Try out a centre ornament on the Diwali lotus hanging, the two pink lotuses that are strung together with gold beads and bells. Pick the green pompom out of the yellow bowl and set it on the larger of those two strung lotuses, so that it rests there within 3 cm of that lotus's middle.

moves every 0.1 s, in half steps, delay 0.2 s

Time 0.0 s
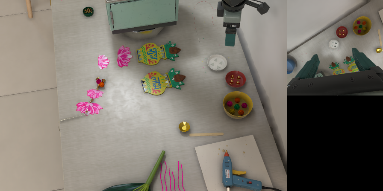C558 R558775478508599506483507402094e513658515

hold
R500502496495500498500
R499506487489500494460
R500512478480500489460
R500522468469500483460
R499530461462502477460
R496536458463502472462
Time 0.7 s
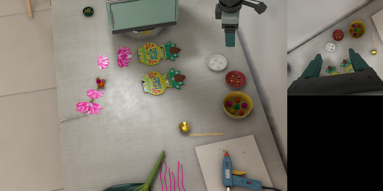C558 R558778474515599494483497401068e513657515

R493540457466504471500
R492540460474506469500e471530404
R493544462480508467500e475544393
R496550465489514463500
R496556465500522459500
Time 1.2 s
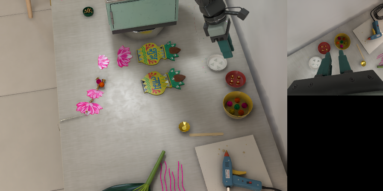C558 R556788463538585465475473407023e508661501

R499560466509528459500
R500558468516530465500
R500558470522530469500
R502556473526530474500
R502550478524528479500e457572444
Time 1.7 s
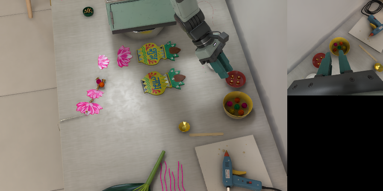C558 R556803454556571457447491416023e501682471

R504536483519522483500e453562455
R505526487514516486500e458550466
R507516491509510490500e472534479
Re485516491
hold
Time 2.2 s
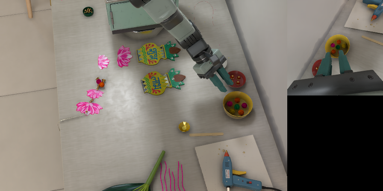C558 R557814449559569458431516429023e489700457

hold
R511502489e491510495
R523508477e489520489
R538516467502498499500
R549526460502496499500
